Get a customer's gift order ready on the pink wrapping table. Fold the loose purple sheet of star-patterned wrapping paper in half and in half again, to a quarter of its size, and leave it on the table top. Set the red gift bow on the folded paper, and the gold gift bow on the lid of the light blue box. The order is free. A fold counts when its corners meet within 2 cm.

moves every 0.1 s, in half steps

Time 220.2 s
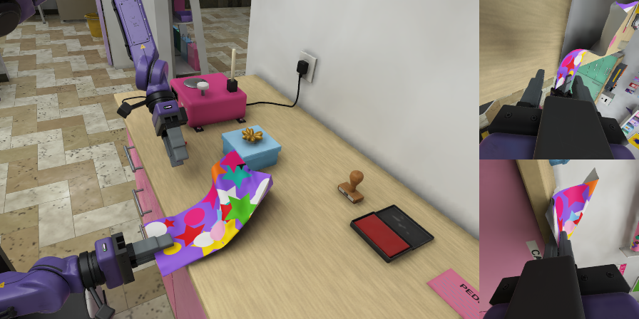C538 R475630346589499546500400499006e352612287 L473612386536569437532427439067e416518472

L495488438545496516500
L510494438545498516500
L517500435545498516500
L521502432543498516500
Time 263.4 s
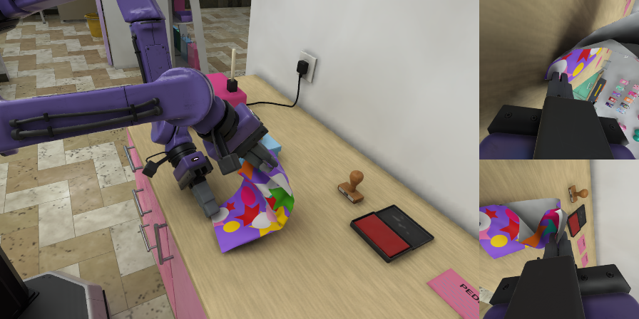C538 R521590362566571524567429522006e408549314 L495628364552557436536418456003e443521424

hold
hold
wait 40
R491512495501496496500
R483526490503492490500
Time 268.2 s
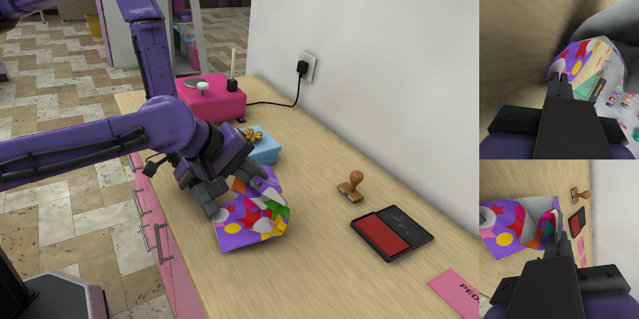C538 R517597359571564529560423524006e409556296 L495628364552557437536418456003e443520424

R474548485506490487500
R476546485506490487500
R482534488
R491520493503496494500
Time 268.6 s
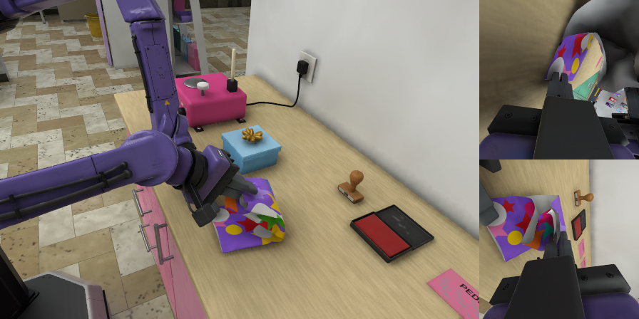C538 R513604357573558535553419524006e406562287 L495628364552557436536418456003e443521424

hold
R500502502
hold
hold
hold
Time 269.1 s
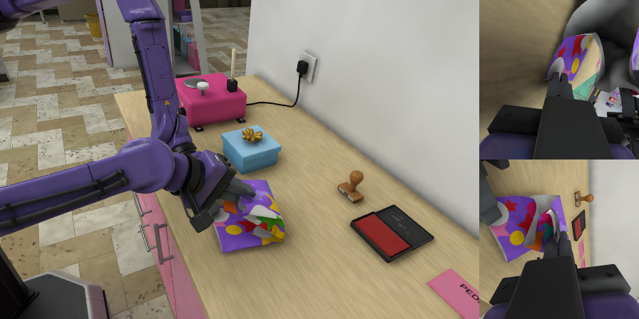C538 R512605357574557536552418524006e405563287 L495628364552557436536418456003e443521424

hold
hold
hold
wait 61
L498500500500500502500
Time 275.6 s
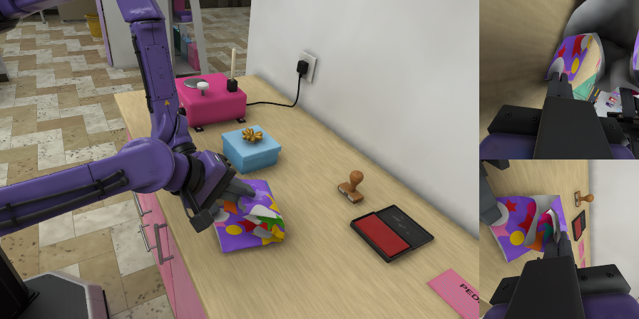C538 R512605357574557536552418524006e405563287 L495628364552557436536418456003e443520424

L498496500499498506500
L493490495491490519500
L490488489481480535500
L492488489474472546500
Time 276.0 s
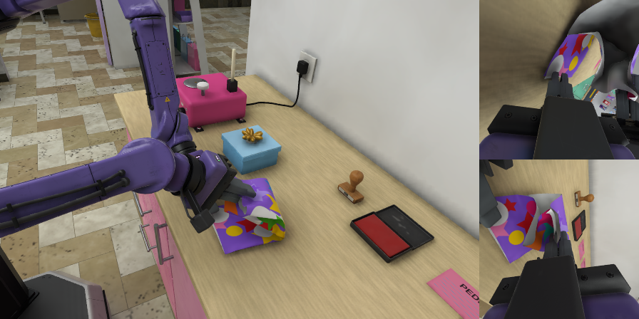C538 R512605357574557536552418524006e405563287 L494627363549559436547420463004e442520426

L499490494471466551500
L508492499471466552500
L512496502471464552500
L514498502473464552500
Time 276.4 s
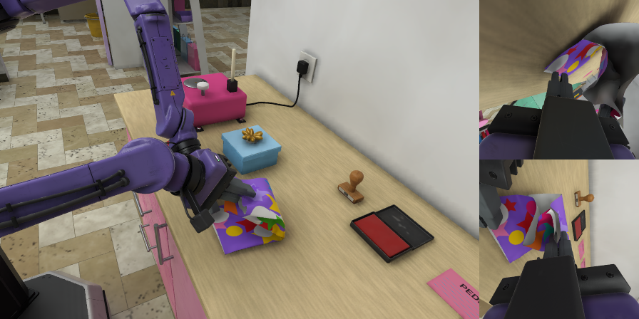C538 R512605357574557536552418524006e405563287 L495626363544562435574434487004e441523436

L516498502473464552500
L514500500475464552500
L516500502475462552500
L516504502477460552500
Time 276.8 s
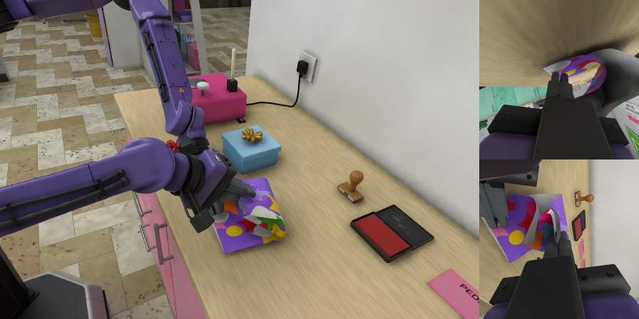C538 R512605357574557536552418524006e405563287 L497626363539565435590458512004e439532447

L514506500479462549500
L510510499485474536500
L504510499491486519500
L500510500
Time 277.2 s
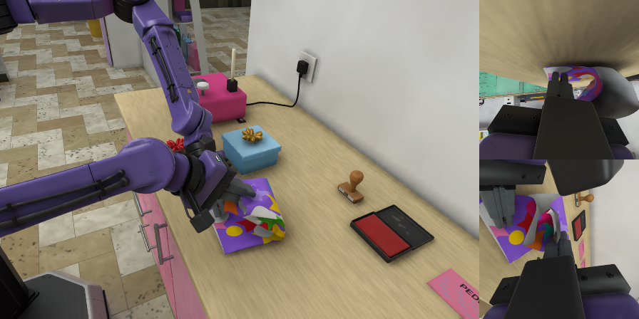C538 R512605357574557536552418524006e405563287 L499628363536567435593477528004e438540451

L498508500
L498506500500500500500
hold
hold
hold
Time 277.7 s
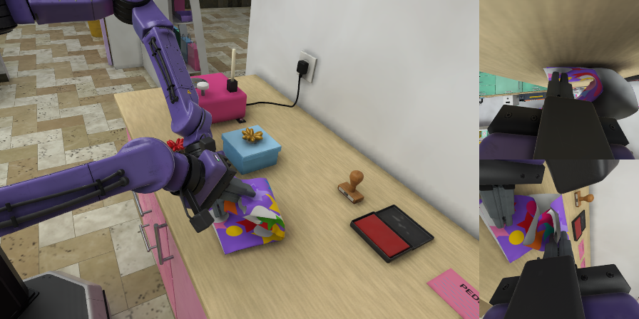C538 R512605357574557536552418524006e405563287 L499628363536566434593478529003e438541452

hold
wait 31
L504506499502500500510
L510506501502502500520
L512508502502502500500
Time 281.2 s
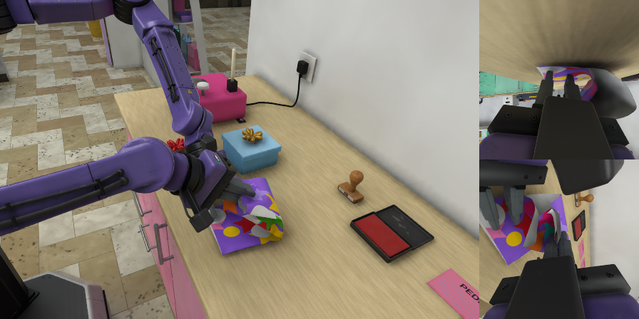C538 R512605357574557536552418524006e405563287 L500627363536566434593477528023e438541452

L515510504502502500511
L517508506
L515510506502500500510
L517508506
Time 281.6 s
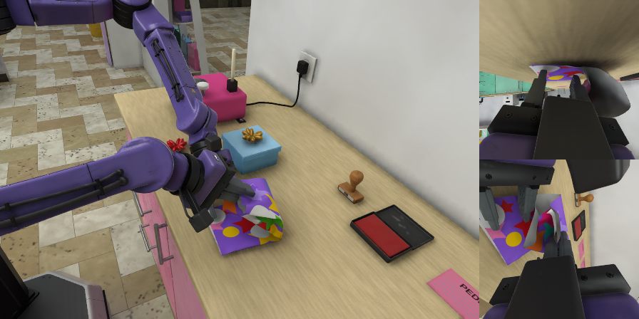C538 R512605357574557536552418524006e405563287 L502627363536566434593478528044e437544453

L515510506502500500510
L517508506
L517508506502500500510
L519508505
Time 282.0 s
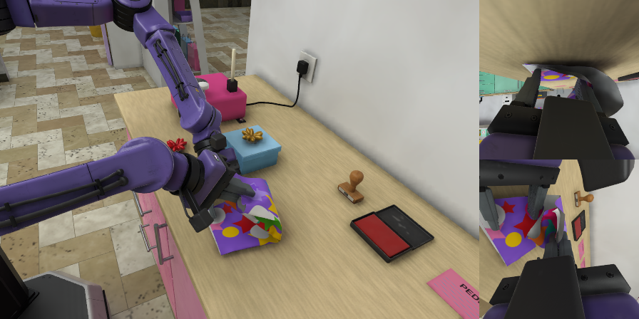C538 R512605357574557536552418524006e405563287 L504626364536566434593478529062e437546453

L517508506502500498510
L517508506
L515508506504502497512
L517508506
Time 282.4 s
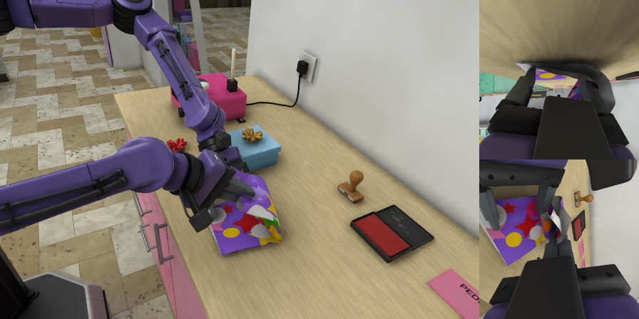C538 R512605357574557536552418524006e405563287 L506626365536566434593478529080e437547453

L515508506504502499512
L517508506
L515508506
hold
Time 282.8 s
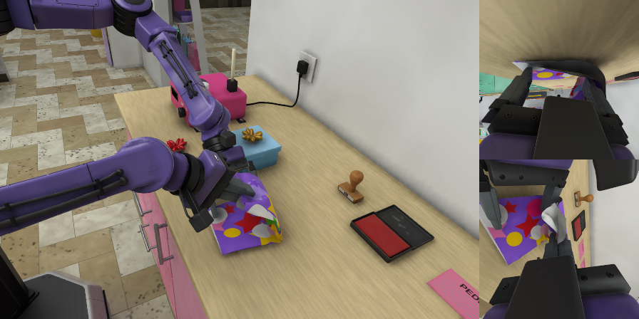C538 R512605357574557536552418524006e405563287 L508625365535566434594479528091e437548453

hold
hold
hold
hold
hold
hold
hold
hold
hold
L502508502
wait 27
R500504500
R496514501502502498500
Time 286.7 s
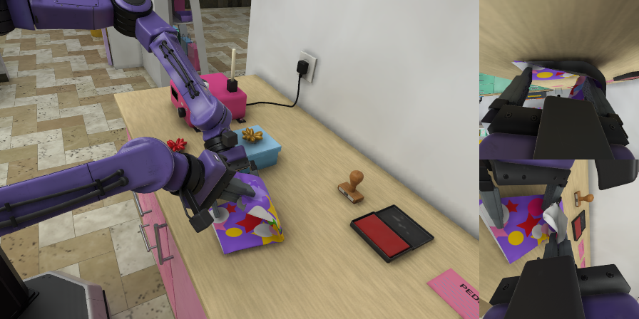C538 R512605357574557536552418524006e405563287 L509625366535566434594478528092e437549453

R490526501503504494500
R484538502505506491500
R484542502505506489500
R482542502505506489500
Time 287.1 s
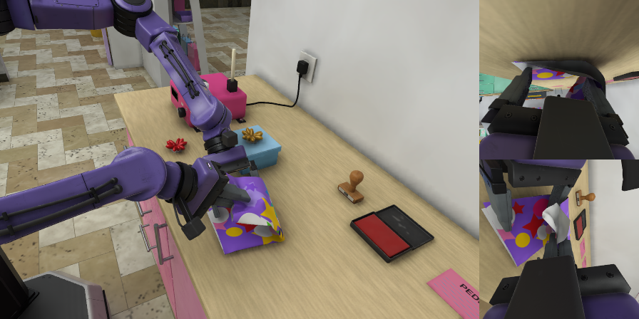C538 R510610357577553535549415521006e403568285 L509625366535566434594478528092e437549453

R484542502504506487500
R484542500504506487500
R484542500503506490500
R490532499503504492500
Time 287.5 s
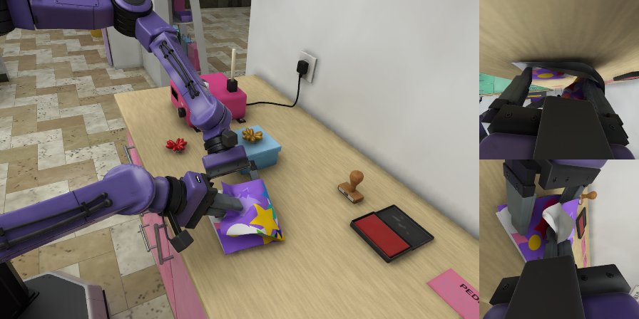C538 R507616357582547534544412517006e400576285 L509625366535566434594478528092e437549453

hold
hold
L502508502502500498500
hold
hold
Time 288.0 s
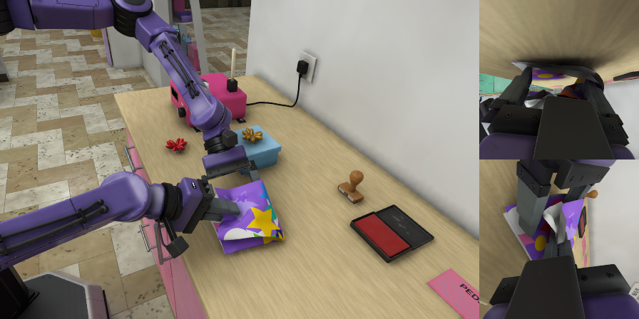C538 R506618357583545533542411516006e398579285 L509625366535566434593479528092e437549453

hold
hold
R502502502
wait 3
L498510500503500495490
L494510499505500493490
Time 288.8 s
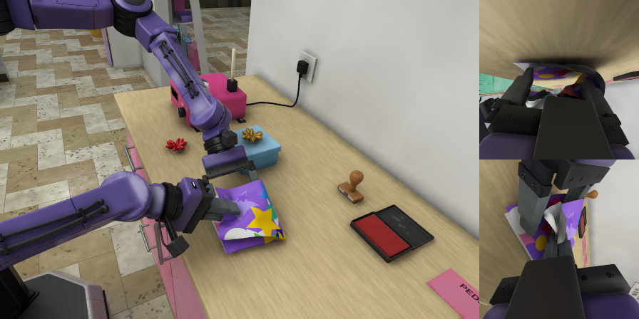C538 R506618358583545533542411516006e398579286 L509626366536566434593478529082e437549453

L490512497505500493490
R502500500 L485510496503500495490
L482504502504502497490e495490509
L482492513502502500497e489486520
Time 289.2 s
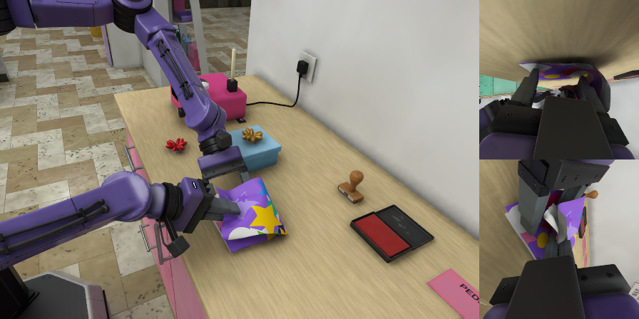C538 R506618358583545533542411516006e398579286 L507626366537566435593476528068e437546453

L479476525e484476530
R500502500 L475460536e476466542
R496510501498502502500 L468446545e465460551
R492520499499502506500 L464440547502500500460e459458556
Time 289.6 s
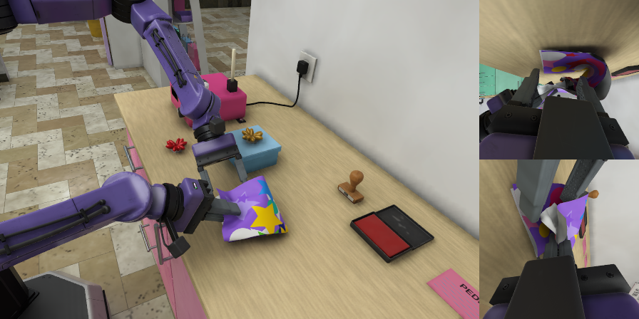C538 R506619358583546533543411516006e398579286 L503620372537567435593476528054e433542459

R490532497497502508500 L469436539505496507460
R490536497495502511500 L481436525510492515490
R492540497496500513500 L501442506513488520479
R492538497496500515500 L521456489515486522500
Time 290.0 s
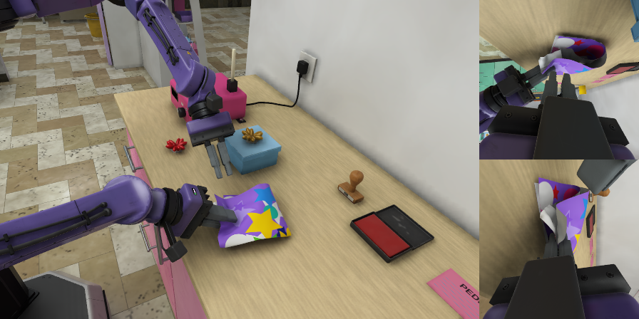C538 R505625357580551531548414518006e398579287 L500610376535572440593481531004e430533464

R496530499 L537476477515484522500
R498518498497500506500 L546496467515486522500
R500510500 L549510463515486524500
L547514461515486522500
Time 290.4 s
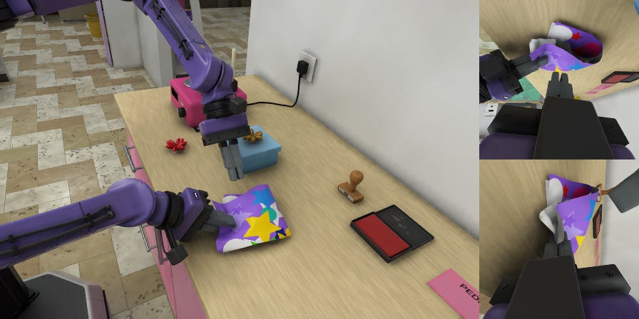C538 R504628357578554530551416519006e399578288 L507609371529581449592490537004e436528453

L534510469
L520504481507494507500
L507502495
hold
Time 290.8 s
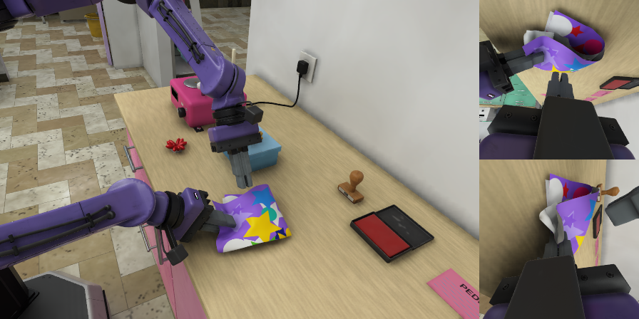C538 R504628357578554530551416519006e399578288 L511610368527584453591493540004e440528445

hold
hold
hold
hold
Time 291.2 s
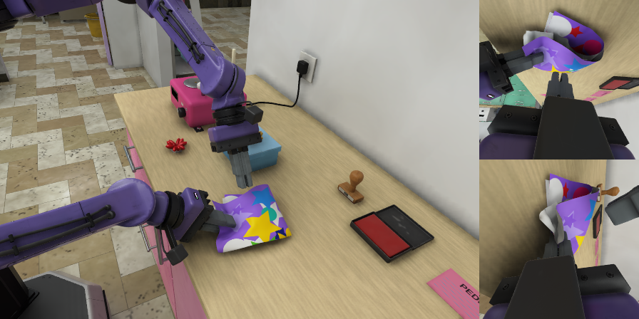C538 R504628357578554530551416519006e399578288 L511610368527584453591493540004e440528445

L493506521503504506505
L486514544505506509500e490514528
L480524561508510513500e489520534
L481532563510510513500e490522530
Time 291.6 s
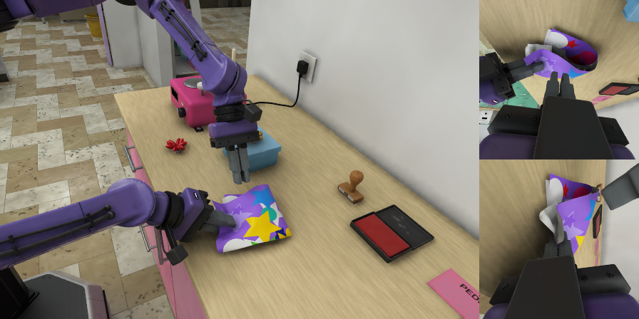C538 R504628357578554530551416519006e399578288 L509612374521587455593496537007e439529448

L486544546510512513500e499526510
L491556523510510511500e509530491
L500564498
L503568481
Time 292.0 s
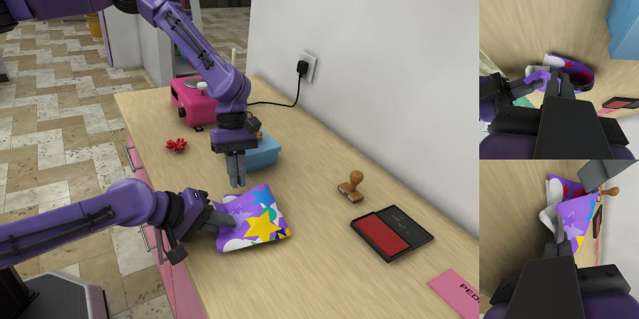C538 R504628357578554530551416519006e399579288 L507621378514590458595500532007e439534448

L509560475
R500500500 L507550475
R500492500502500498500 L506536483500500500500
R500480500503500495500 L503524492
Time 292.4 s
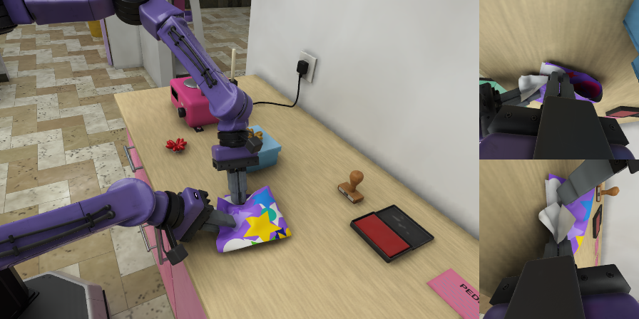C538 R504628357578554530551416519006e399579288 L508629375514590458595500532007e442538442

R500470500505500491500
R502464502505500489500 L500504498
R504464501505500489500 L495504497500496500500
R506466501503500492500 L493504491500494500500
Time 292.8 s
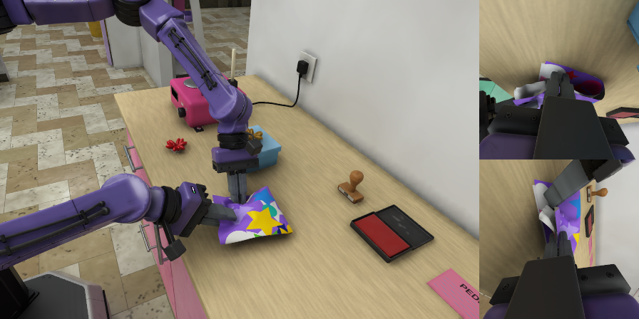C538 R505622357581549531546413516006e398579286 L508629374514590458595500533007e442539441

R504476499503498494500 L488504488498490500500
R502486500 L483504482494486499500
L479502479487484496500
L479502479481484493500
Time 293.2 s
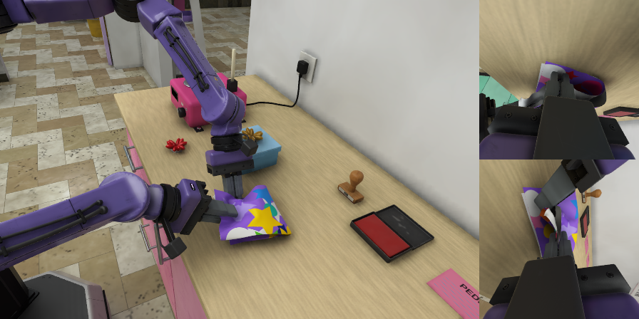C538 R505620357582547533544412516006e398579285 L506629371519588456592500539007e442537442

L477502479474484487500
R500500502 L477500479468482486500e488494530
L477500481465484483500e488498530
L477500481465484483500
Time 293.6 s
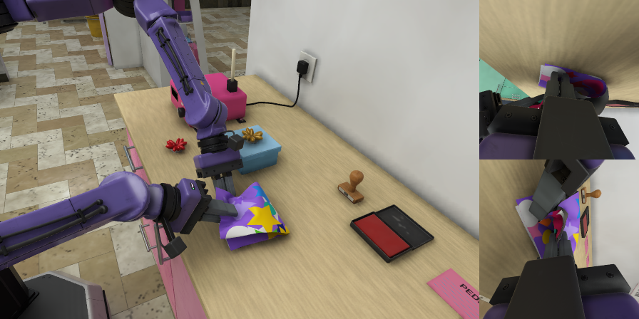C538 R505620357582547533544412516006e398579285 L503628368530577444588500548007e440535446

L479500483467486482500
L482500486470488484500
L486502490478492489500
L491502495
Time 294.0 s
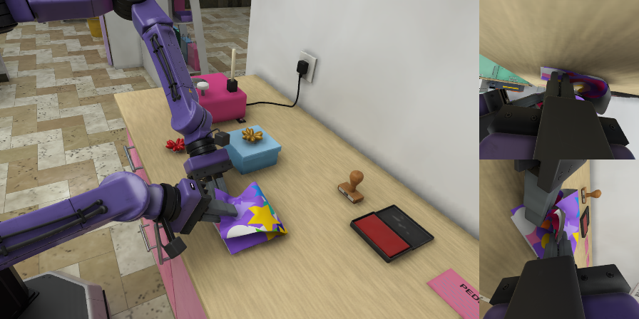C538 R505620358582547533544412516006e398579285 L501628367541565436585500553007e438538451

hold
hold
hold
hold
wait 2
